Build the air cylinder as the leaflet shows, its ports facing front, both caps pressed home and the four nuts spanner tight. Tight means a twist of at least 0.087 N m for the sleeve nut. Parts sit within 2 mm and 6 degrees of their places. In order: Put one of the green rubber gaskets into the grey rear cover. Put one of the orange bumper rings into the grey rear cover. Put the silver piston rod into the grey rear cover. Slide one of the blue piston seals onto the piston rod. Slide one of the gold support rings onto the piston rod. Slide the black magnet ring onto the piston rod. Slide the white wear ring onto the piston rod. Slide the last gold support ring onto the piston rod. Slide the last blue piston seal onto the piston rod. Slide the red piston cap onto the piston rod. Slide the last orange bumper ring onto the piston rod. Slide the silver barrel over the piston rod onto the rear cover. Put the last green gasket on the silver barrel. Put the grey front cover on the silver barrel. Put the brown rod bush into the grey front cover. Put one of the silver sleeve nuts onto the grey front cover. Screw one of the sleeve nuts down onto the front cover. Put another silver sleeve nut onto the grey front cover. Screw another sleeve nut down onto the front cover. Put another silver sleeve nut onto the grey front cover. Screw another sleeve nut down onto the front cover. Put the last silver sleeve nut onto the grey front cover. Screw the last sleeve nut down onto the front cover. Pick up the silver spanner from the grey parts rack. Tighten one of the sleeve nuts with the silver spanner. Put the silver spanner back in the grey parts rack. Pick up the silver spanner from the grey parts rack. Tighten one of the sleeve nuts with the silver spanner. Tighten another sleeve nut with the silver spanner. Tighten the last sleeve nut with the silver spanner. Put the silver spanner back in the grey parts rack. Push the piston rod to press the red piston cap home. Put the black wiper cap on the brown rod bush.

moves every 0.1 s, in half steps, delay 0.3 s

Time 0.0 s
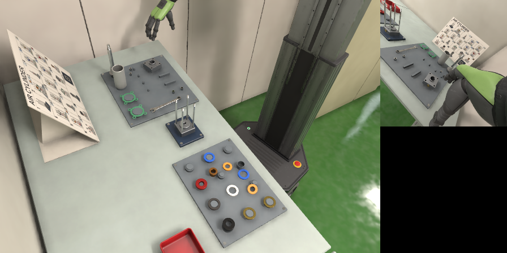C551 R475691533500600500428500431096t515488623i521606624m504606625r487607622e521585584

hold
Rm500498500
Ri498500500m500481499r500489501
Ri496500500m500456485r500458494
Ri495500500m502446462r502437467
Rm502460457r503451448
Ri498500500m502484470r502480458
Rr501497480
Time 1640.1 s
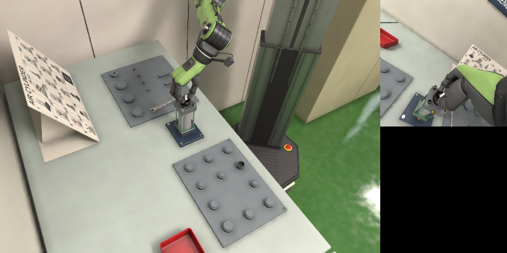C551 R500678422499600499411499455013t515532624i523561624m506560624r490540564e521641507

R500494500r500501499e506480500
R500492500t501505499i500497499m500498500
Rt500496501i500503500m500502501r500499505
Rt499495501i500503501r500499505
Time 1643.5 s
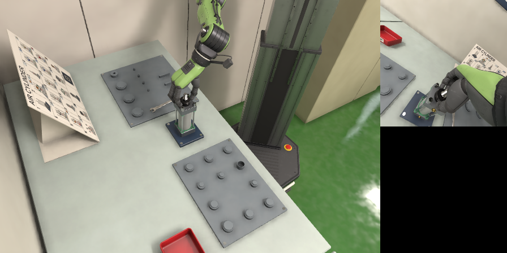C551 R500681422500600500413500452031t515524625i524570626m506570626r490540566e522638509

Rt501515497i499496499m500495498r500500497
Rt501515496i499494498m500494498
Rm500493498r500500497
Ri499493498r500500497
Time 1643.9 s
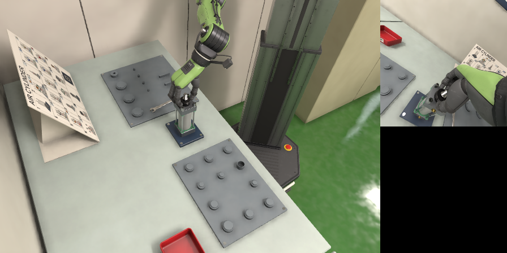C551 R500681422500600500413500452030t515525625i524569625m506569625r490540565e522638509

hold
Rt501514497i499494499r500500497
hold
R500496500r500501497
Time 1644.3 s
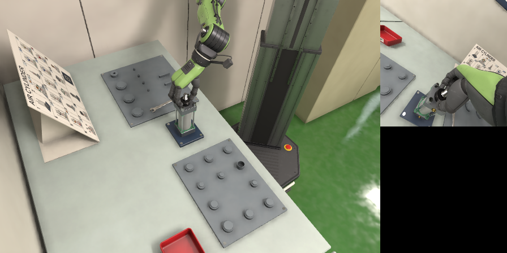C551 R500681422500600500413500452028t515525624i524568625m506569625r490541561e522638509

hold
R500496500
Rm500494498r500501498
hold
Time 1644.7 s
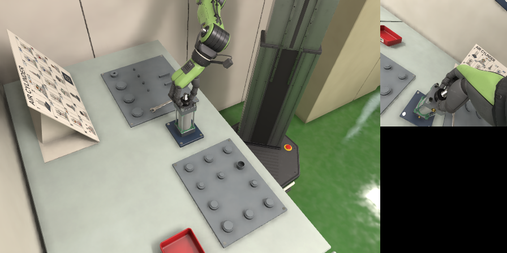C551 R500681422500600500413500452029t515525624i524568625m506569625r490541557e522638509

hold
Rt500507498i500497499m500497499
Rt500501500i500500501m500499500r500500501
Rt500499500i500502500m500502500
Rt500498500i500503500m500503500
Rt500497500i500504500m500504500
Rt500495500i500505500m500504500r500499502
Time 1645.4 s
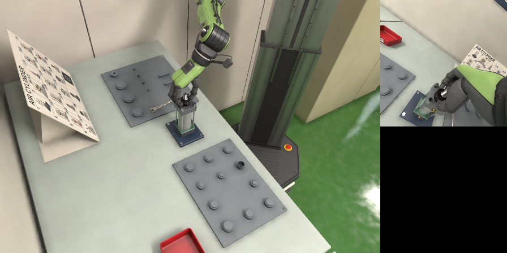C551 R500681422500600500413500452031t515523625i524569626m506569626r490542556e522638509

Rr500499505
Rt500498500r500499505
Rr500499506
Rr500499505
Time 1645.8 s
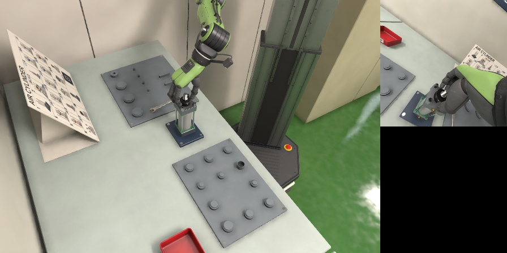C551 R500681422500600500413500452040t515519625i524574626m506574625r490542558e522638509

hold
hold
hold
R500498500t500499500i500501500m500502500
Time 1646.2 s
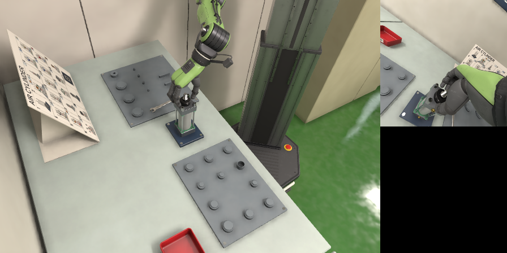C551 R500681422500600500413500452042t515518625i524575626m506575625r490540565e522638509

R500492500500502500500
R500484500500506500500t500497500i500503500m500504500
R501478499500508500500t500495500i500504500m500504500
R501472499500510500500t500497500i500503500
R500468500500512500500t500493500i500507500m500507500
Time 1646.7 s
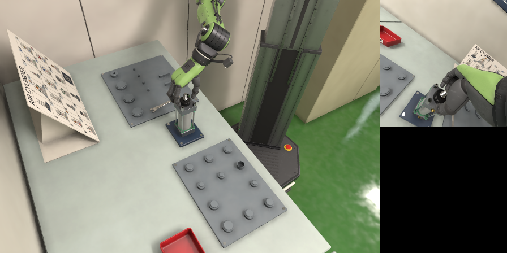C551 R500680422500600500412500453044t515518625i524576626m506577625r490540566e522638509

R500468500500512500500t500497500i500503500m500503500
R500468500500512500500t501490500i500510500m500509500
R501470501500510500500t501496500i500503500m500503500
R506466503500510500500t500490500i500510500m500510500
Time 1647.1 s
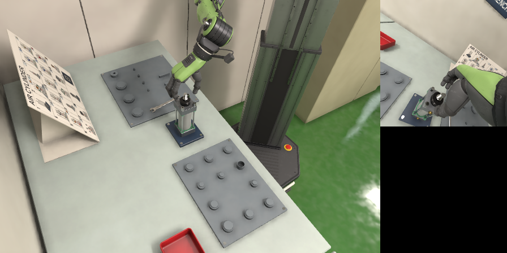C551 R500673422500600500408500460057t514511625i524583626m506584625r490540566e520638506

R514462505t500495500i500504500m500505500
R527456506501498499500t500488500i500511500m500512500
R540456506501490499500t500494500i500505500m500505500
R551460506501480499500t500489498i500511498m500511499
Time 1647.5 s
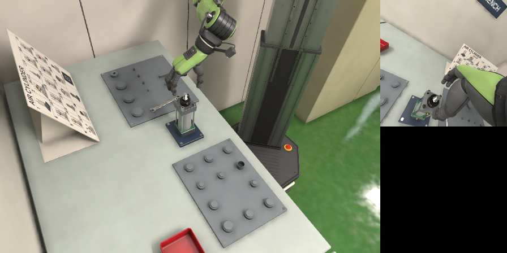C551 R502666423500600500406499467076t515502625i524592626m506592626r490540566e519637503

R560464505501472499500
R564470504500466500500
R564476501500464500500m500502500
R557484500501466499500
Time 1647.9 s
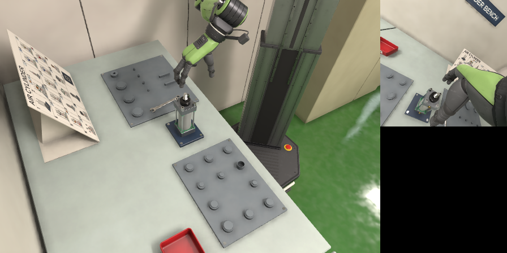C551 R510658424500600500409500457096t515492624i524602625m506602625r490540566e521638502

R548490497501472499500
R528496498499484499500
hold
hold
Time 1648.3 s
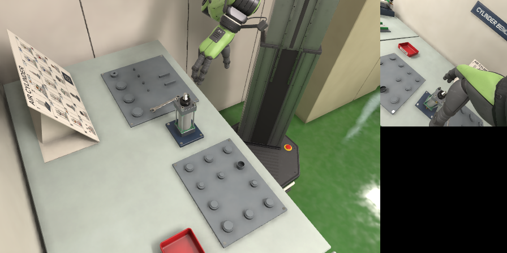C551 R523653424500600501424500435096t515488623i524606624m506606625r490540566e529643503

R500500500501500499500
R501500499
hold
hold
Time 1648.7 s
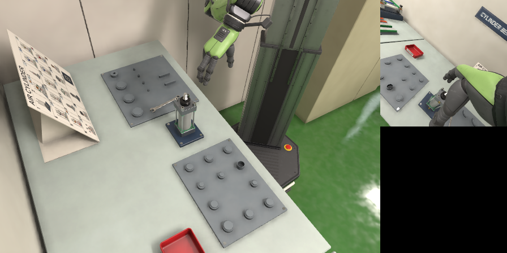C551 R524653424500600500425500433096t515488623i524606624m506606625r490540566e529643503

hold
hold
hold
hold
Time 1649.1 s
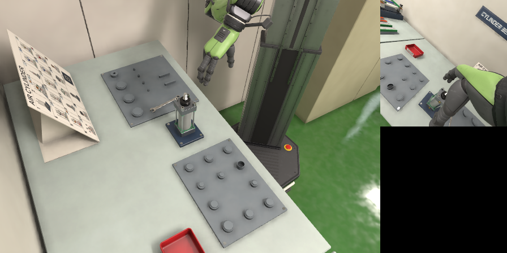C551 R524653424500600500425500433096t515488623i524606624m506606625r490540566e530643502

hold
hold
hold
hold
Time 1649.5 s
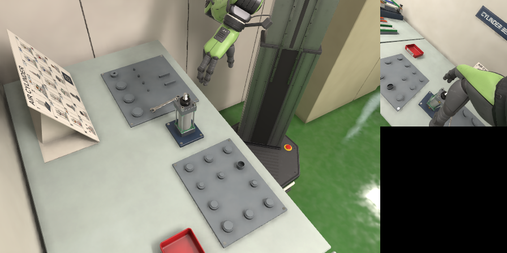C551 R524653424500600500425500433096t515488623i524606624m506606625r490540566e530643502

hold
hold
hold
hold
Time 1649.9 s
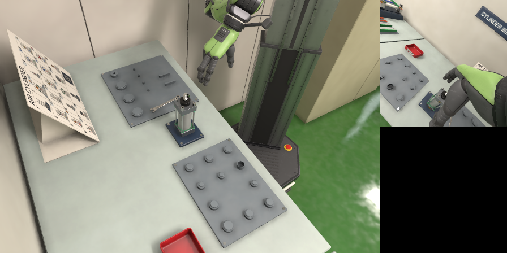C551 R524653424500600500425500433096t515488623i524606624m506606625r490540566e530643502

hold
hold
hold
hold
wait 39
done
